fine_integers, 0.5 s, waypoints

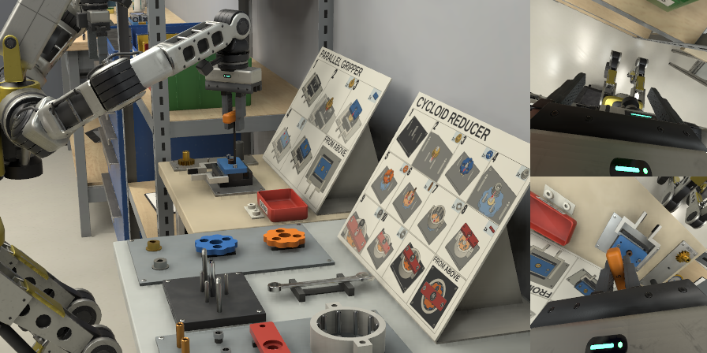R 435 -374 142, 0 0 -100, -63 77 0, 17. L 255 114 224, 0 0 -100, 0 -100 0, 110. Base. Camera -194 -2085 584, 36 89 -29, 92 -38 -1
43502,-37423,14213,10592,-29574,32,1728,25493,11360,22373,-31415,-7,6,11000,0,0,0

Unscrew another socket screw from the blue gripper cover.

43471,-37583,14279,-4570,-31092,-7,39,25524,11414,22390,-31406,-8,-17,11000,-18,7,-1
